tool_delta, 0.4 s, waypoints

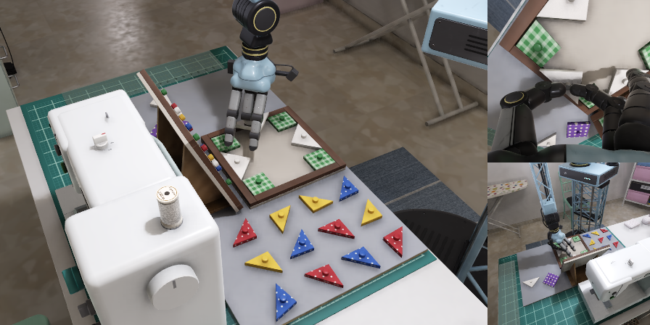R 12 794 991, -2 100 -7, -29 -8 -96, 6, tips 0 -17 158, 30 108 169, 0 12 160, -30 108 170. Camera 863, -1 69 72, 100 2 0

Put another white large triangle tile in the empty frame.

R499501507500500498494t500502499m500497498r500500500
